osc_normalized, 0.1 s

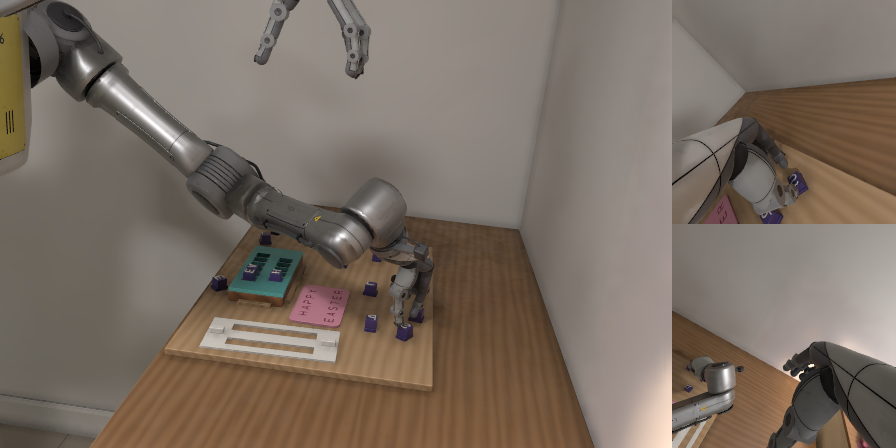R 630 5 1321, 0 0 -100, 100 0 0, 104, tips 9 -10 133, 25 112 135, 7 113 135, -11 113 131. L 769 219 896, 0 0 -100, -39 -92 0, 14, tips 15 -29 134, 16 -72 135, 7 -47 80, -11 -43 71. Base. Camera 901 -885 1431, -22 92 -33, 96 27 9

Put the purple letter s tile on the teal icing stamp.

[0.000, 0.000, 0.000, 0.000, 0.000, 0.000, -1.00, 0.000, 0.000, 0.000, 0.000, 0.000, 0.000, 0.000, 0.000, 0.000, 0.000, 0.000, 0.000, 0.000, -0.003, -0.012, 0.000, 0.001, 0.007, 0.74, 0.000, 0.000, 0.000, 0.000, 0.000, 0.000, 0.000, 0.000, 0.000, 0.000, 0.000, 0.000, 0.000, 0.000, 0.000]
